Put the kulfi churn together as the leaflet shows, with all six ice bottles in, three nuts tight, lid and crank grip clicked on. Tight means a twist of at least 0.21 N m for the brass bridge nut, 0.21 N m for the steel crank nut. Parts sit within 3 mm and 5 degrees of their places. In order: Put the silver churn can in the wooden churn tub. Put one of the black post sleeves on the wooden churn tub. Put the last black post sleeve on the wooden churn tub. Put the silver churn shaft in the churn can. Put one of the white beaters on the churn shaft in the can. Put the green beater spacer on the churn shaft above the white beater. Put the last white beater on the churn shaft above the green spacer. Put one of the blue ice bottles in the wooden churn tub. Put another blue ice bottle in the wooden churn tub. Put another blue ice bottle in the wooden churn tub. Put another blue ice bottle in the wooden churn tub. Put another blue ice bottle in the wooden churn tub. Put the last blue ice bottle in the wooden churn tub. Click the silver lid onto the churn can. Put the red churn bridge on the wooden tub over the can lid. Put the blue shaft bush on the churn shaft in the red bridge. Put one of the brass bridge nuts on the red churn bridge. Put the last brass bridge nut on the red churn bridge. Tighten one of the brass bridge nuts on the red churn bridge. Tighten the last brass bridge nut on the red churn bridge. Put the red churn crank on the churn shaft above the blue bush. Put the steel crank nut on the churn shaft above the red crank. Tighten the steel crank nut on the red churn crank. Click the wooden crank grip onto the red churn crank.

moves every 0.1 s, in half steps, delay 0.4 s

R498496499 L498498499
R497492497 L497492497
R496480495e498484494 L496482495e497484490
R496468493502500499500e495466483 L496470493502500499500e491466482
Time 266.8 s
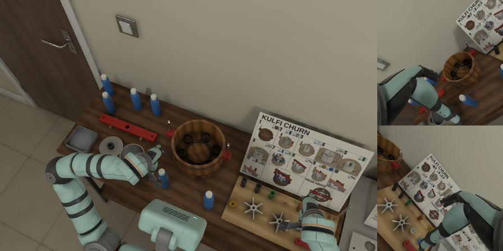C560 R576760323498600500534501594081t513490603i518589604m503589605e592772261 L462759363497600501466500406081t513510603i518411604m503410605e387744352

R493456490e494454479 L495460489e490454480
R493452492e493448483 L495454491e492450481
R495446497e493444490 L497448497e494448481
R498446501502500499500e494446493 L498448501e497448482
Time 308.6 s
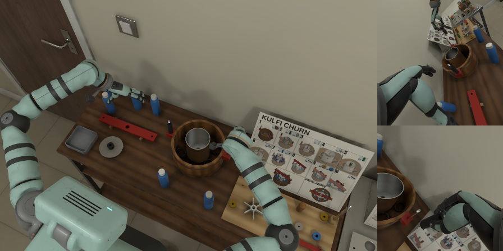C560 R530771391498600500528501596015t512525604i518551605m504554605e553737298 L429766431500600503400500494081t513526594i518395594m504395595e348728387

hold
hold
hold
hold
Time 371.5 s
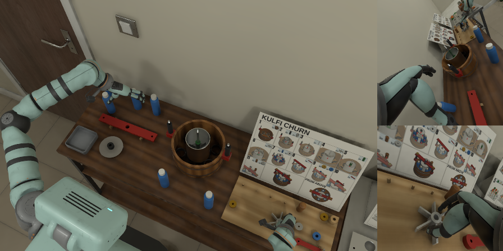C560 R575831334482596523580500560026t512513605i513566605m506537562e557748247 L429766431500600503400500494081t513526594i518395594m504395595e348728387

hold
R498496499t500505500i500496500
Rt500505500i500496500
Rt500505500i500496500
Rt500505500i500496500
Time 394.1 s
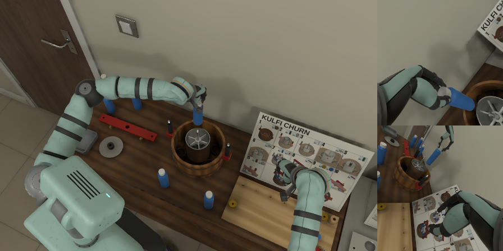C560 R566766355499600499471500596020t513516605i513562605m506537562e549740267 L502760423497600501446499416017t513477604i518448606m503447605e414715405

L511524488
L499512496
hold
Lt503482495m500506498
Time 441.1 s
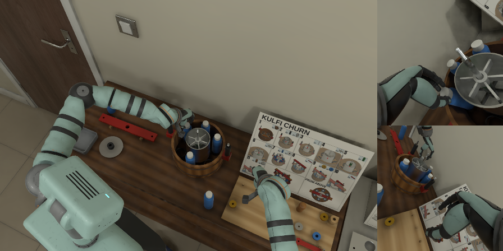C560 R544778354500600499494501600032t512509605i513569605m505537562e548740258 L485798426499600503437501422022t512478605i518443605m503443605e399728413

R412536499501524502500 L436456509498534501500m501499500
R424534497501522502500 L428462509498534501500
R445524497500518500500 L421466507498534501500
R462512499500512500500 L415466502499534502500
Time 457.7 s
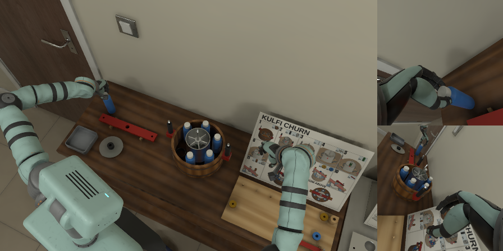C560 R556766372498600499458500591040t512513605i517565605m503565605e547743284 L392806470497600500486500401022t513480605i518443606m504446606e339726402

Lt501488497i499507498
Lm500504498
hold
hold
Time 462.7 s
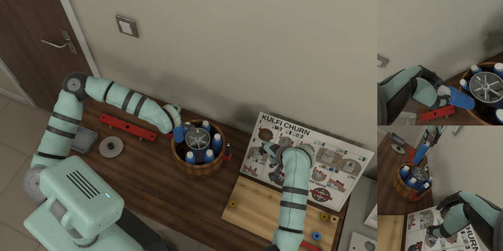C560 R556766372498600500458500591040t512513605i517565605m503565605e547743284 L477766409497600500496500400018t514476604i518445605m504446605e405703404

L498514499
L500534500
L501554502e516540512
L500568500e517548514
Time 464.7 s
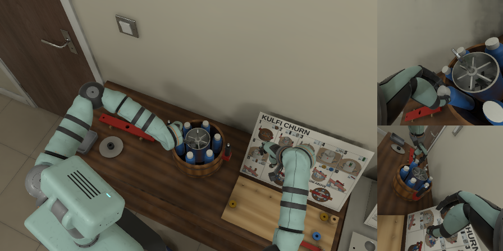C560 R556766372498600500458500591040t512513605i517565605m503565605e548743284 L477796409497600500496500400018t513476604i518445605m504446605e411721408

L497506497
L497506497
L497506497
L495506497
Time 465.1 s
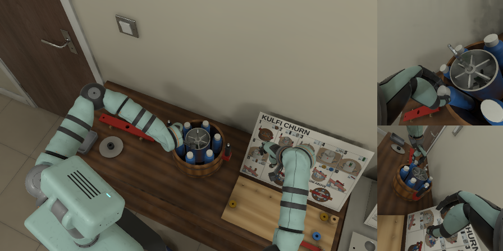C560 R556766372498600500458500591040t512513605i517565605m503565605e548743284 L477798409497600500496500400018t513476604i518445605m504446605e411723408

L497506497502500499500
L497504497
hold
hold
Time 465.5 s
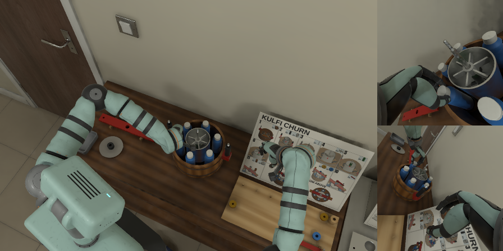C560 R556766372498600500459500591040t512513605i517565605m503565605e548743284 L477800409497600501496501400018t513476604i518445605m504446605e412723408

Lt502485495
Lt501493498i499505499m500503499
Lt500501500i500499500m500499500
hold
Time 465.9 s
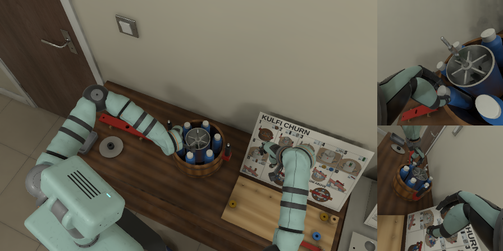C560 R556766372498600500458500591040t512513605i517565605m503565605e548743284 L477802408497600502496502400018t513476604i518445605m504446605e412724408

Lt500501500i500498500m500498500
Lt500502500i500498500m500498500
Lt500503500i500497500m500497500
Lt500509500i500492500m500491500
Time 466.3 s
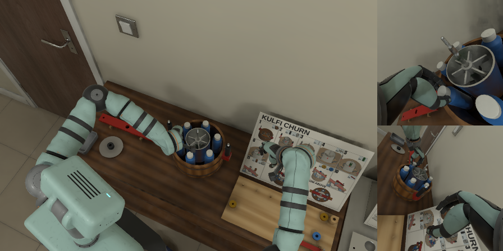C560 R556766372498600500458500591040t512513605i517565605m503565605e548743284 L477802408497600502496502400020t513478604i518444605m504445605e412724408

Lt500507500
hold
Lt500502500
hold
Lt500501500
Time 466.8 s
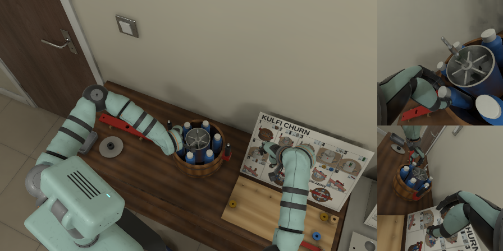C560 R556766371498600500459500591040t512513605i517565605m503565605e548743284 L477801408497600502496502400032t513483604i518438605m503438606e412724408

hold
L498496501
L498478501
L498454499499500498500
L487432500499504496500
L471416502498508494500
L447434505498508494500
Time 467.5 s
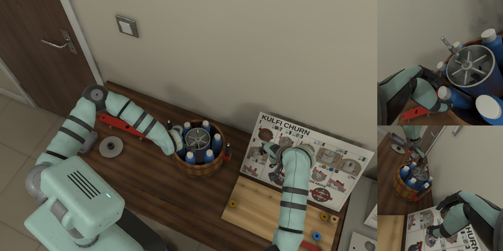C560 R556766372498600500458500591040t512513605i517565605m503565605e548743284 L477801408497600502496502400039t513487604i518435605m503435605e412724408

L421474509498510492500
L408510515498510492500
L405532518498508494500
L408544515499506496500
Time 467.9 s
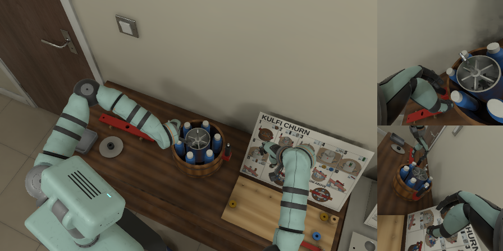C560 R556766371498600500458500591040t512513605i517565605m503565605e548743284 L474788409500600501493501400039t513487604i518435605m503435605e405716409

L414546511499506496500
L415546510497508497500
L414546513497506497500
L412548513499506496500
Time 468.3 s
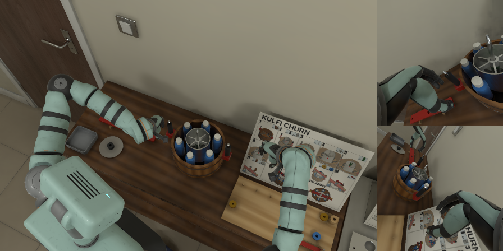C560 R556766372498600500458500591040t512513605i517565605m503565605e548743284 L457788412506600500486501401039t513487604i518435605m504435605e384716413

L414550511498506494500
L414550511498506494500
L414550511499506496500
L417548508499506496500
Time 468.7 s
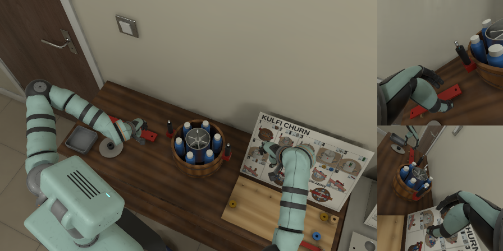C560 R556766372498600500458500591040t512513605i517565605m503565605e548743284 L438799415509600498481500402039t513487604i518435605m504435605e362724413

L418544505498506494500
L422538504500506494500
L431534506501506496500
L450528506499504498500
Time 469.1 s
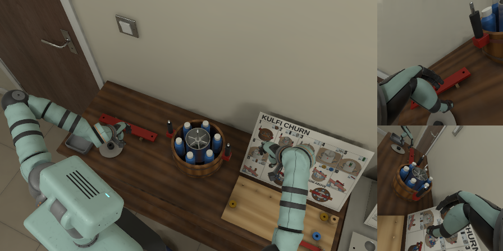C560 R556766372498600500458500591040t512513605i517565605m503565605e548743284 L419811417513599496476500403039t513487604i518435605m504435605e343727405

L468518505499502498500
L482508503
hold
L499498498500500500500
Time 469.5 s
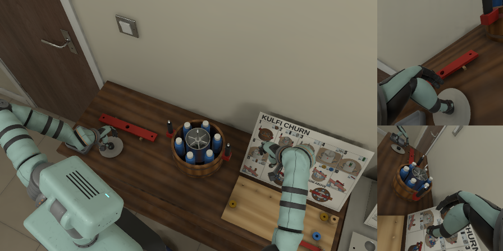C560 R555766372498600500459500591040t512513605i517565605m503565605e548743284 L402820419516599495471500404039t513487604i518435605m504435605e331727397

hold
hold
hold
hold
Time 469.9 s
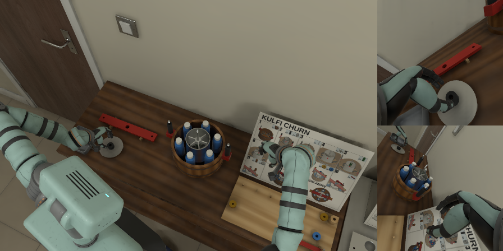C560 R556766372498600499458500591040t512513605i517565605m503565605e548743284 L398823420517598495470500405039t513487604i518435605m504435605e329727395

L503496497
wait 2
L499500498i500499500
L499520498t500502500i500498500m500498500
L498542499
L498544499e521530523
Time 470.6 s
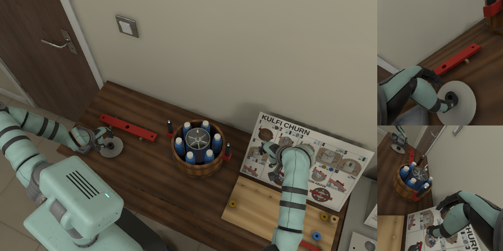C560 R556766372498600499459500591040t512513605i517565605m503565605e548743284 L398823419517598495470500405039t513487604i518435605m504435605e329727395

L498536499e521520521
L499518498e510512512
hold
L499500496m500499500
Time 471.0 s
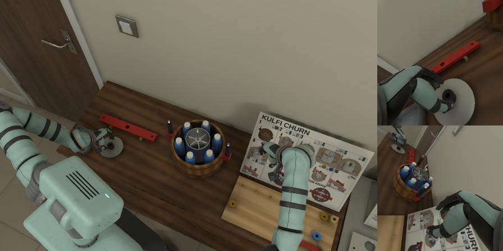C560 R556766372498600500459500591040t512513605i517565605m503565605e548743284 L398828419517598495470500405042t513488604i518433605m503433606e331730397

hold
Lt500497500i500503500m500503500
Lt500495500i500505500m500504500
Lt500495500
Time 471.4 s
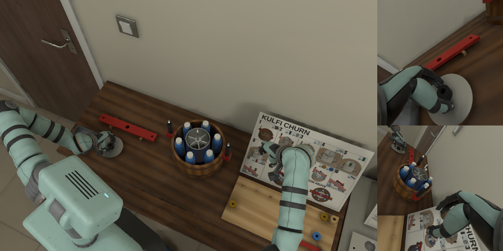C560 R556766372498600500459500591040t512513605i517565605m503565605e547743284 L398833420517598495470500405043t513488604i518433605m503433605e333733400

Lt500495500i500505500m500504500
Lt500496500i500505500
Lt500496500i500505500m500504500
Lt500497500i500505500m500504500
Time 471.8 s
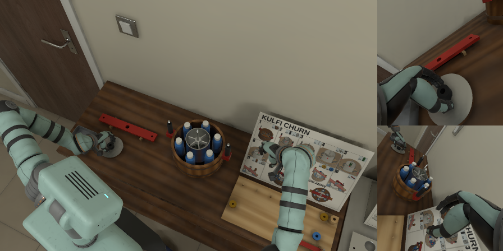C560 R556766372498600499459500591040t512513605i517565605m503565605e547743284 L398833420517598495470500405040t513487604i518435605m504433605e333733400

Lt500499500i500505500
Lt500501500i499500500m500504501
Lm500504501
Lm500504501
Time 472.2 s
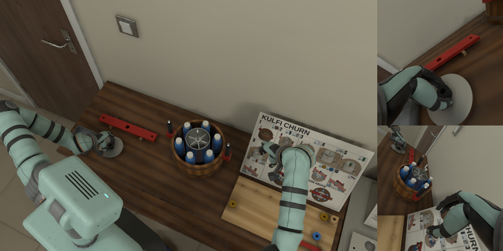C560 R556766372498600500459500591040t512513605i517565605m503565605e547743284 L398833420517598495470501405031t513482604i518441605m504435605e333733400

Lm500505500
Lm500506500
Lm500506500
Lm500506500
Lm500506499
Lm500507499
hold
Lm500505500
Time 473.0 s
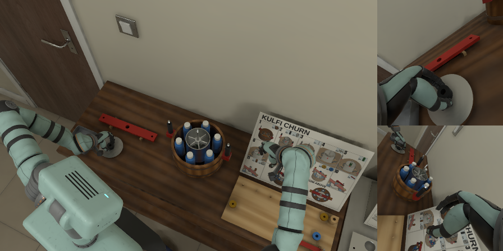C560 R556766372498600499459500591040t512513605i517565605m503565605e547743284 L398833420517598495470501405030t513483605i517442605m504439606e333733400

Lm500505500
hold
Lt500494499i500504499m500501499
Lt501487497i500508498m500502498
Lt502480495i500512497m500505498
Lt502481495m500507498
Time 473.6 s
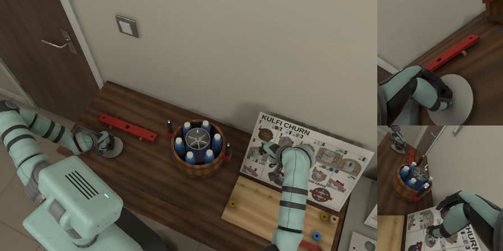C560 R556766372498600500459500591040t512513605i517565605m503565605e547743284 L398833420517598495470501405027t513483605i517442605m504445606e333733400

Li500511497
hold
L498496499
L499480498498502501500
L502458499500504500500
L502432499500508500500t501488498i499508498m500504499
L501412498500512500500t501487497m500505499
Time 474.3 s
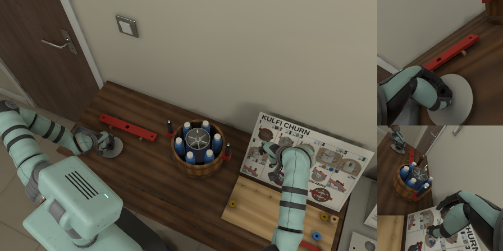C560 R556766372498600500459500591040t512513605i517565605m503565605e547743284 L398833420517598495470500405023t513480604i518444605m504445605e333733400

L503400497500516500500t501484496i499510497m500506498
L509398495500516500500t502482495i499511496
L531400493499518498500t502481495
L556408492499520498500
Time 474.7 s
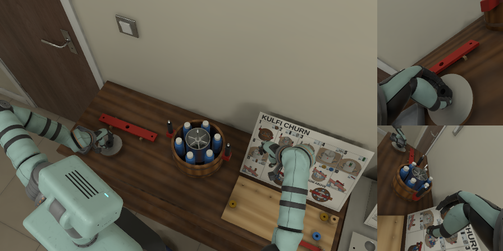C560 R555766372498600499458500591040t512513605i517565605m503565605e547743284 L398825420517598494467500406023t513480604i518444605m504445605e330727396

L574422489500520500500i500511497
L584438488500520500500
L590454488500518500500
L595464491500516500500
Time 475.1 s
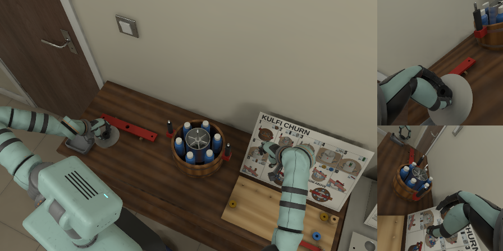C560 R555766371498600500459500591040t512513605i517565605m503565605e547743284 L402804419516598492456500410023t513480604i517444605m503445605e323718386

L598466492499516498500e574504561
L600466493499516498500e583496557
L602468491501514498500
L600468487501514498500
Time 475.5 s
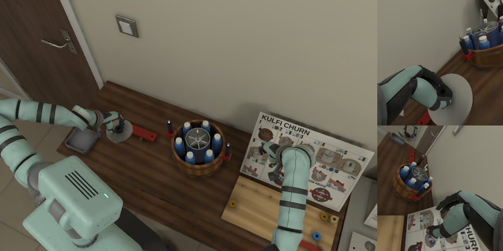C560 R556766372498600499459500591040t512513605i517565605m503565605e547743284 L422789417514599489442499419023t513480604i518444605m503445605e333719397

L599472488502516499500
L597476490502516499500
L597474490499516498500
L600470491499516498500t500482495m501507497
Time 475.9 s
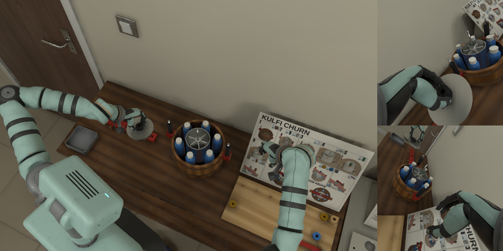C560 R556766372499600499458500591040t512513605i517565605m503565605e547743284 L442784415513598488433499425023t513480604i518444605m503445605e347718406

L602466491501516498500
L601466489501516498500
L594474487501518498500
L583486486501518498500
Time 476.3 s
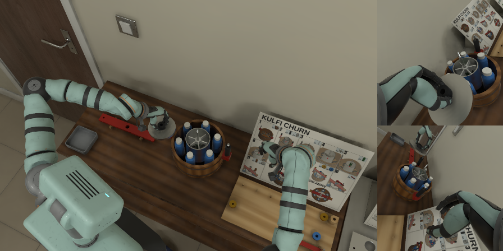C560 R556766372499600499459500591040t512513605i517565605m503565605e547743284 L465778413511598486425499434023t513480604i518444605m503445605e368718412

L560504493501512498500
L537518499499508498500
L515514502
hold
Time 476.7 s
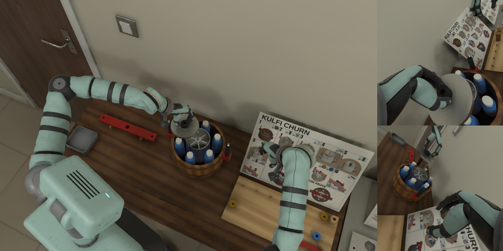C560 R556766372498600499459500591040t512513605i517565605m503565605e547743284 L487772411509598485416499445023t512480604i518444605m504445605e388718413

hold
L496496499501500498500
hold
L498498501
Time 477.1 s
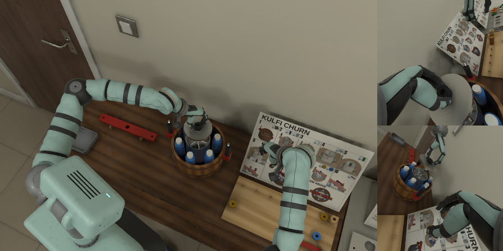C560 R556766372498600500459500591040t512513605i517565605m503565605e547743284 L497775410508598484413499452023t512480604i518444605m504445605e398721412

hold
L496502499504500501500
L494508500509500503500
L494518500e508498498
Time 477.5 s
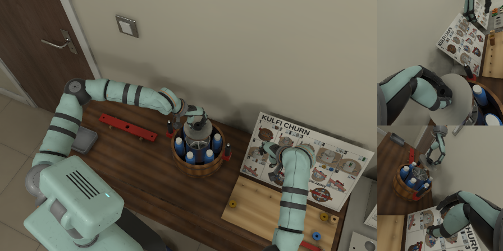C560 R556766371498600500459500591040t512513605i517565605m503565605e547743284 L497775410509598484413500452023t512480604i518444605m504445605e398722413

L495526497t502482495e506508500
L498524499502500499500
L498520501
L498522501
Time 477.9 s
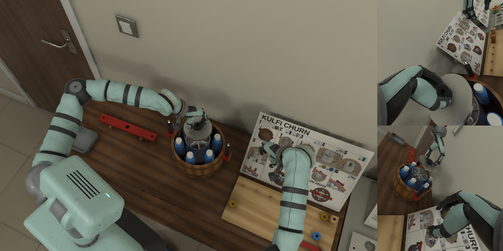C560 R556766372498600500458500591040t512513605i517565605m503565605e547743284 L497776410508599488413501451023t512480604i518444605m504445605e398722412

L498526499
L496534499
L494544502
L496540501
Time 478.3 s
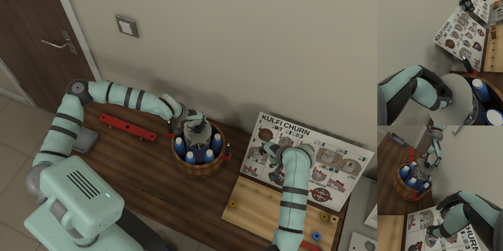C560 R556766372498600500459500591040t512513605i517565605m503565605e547743284 L497782410507599489413501452023t513480604i518444605m504445605e399723413

L497528497
L497512497
hold
hold
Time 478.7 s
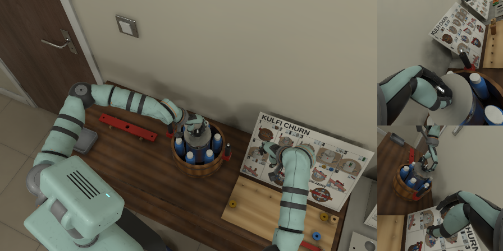C560 R556766372498600500458500591040t512513605i517565605m503565605e547743284 L496790411507599489413501451023t513480604i518444605m504445605e399728413

hold
hold
L496496499
hold
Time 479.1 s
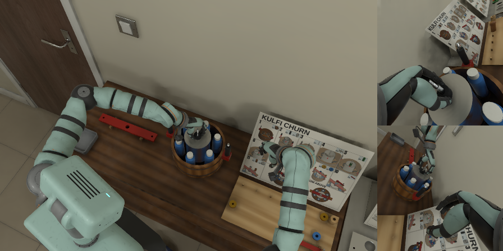C560 R556766372498600500458500591040t512513605i517565605m503565605e547743284 L496795410507599489413501451023t513480604i518444605m504445605e400731413

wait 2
L496498499
L496502499
L496504499
L498504499
L498506499
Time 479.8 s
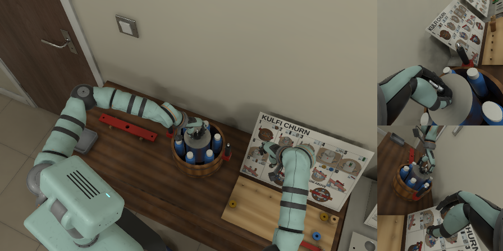C560 R556766372498600500458500591040t512513605i517565605m503565605e547743284 L496795411507599489413501451023t513480604i518444605m504445605e399731414

L498508499
L498508499
L497512497
L495514497
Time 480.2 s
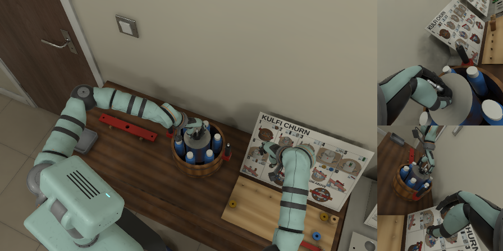C560 R556766372498600500459500591040t512513605i517565605m503565605e547743284 L496796411507599489413501451023t513480604i518444605m504445605e399732414

L496514499
L494512500
L494506500
L494500500t501483495i499513496m500507498
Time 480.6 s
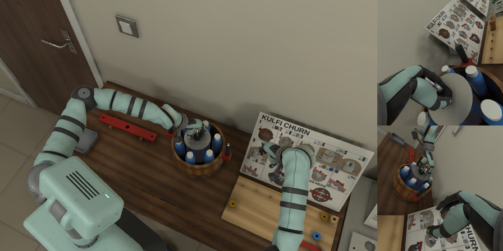C560 R556766371498600500459500591040t512513605i517565605m503565605e547743284 L496797410508599489413502452023t513480604i518444605m504445605e400733414

L494498500
L494498500
hold
hold
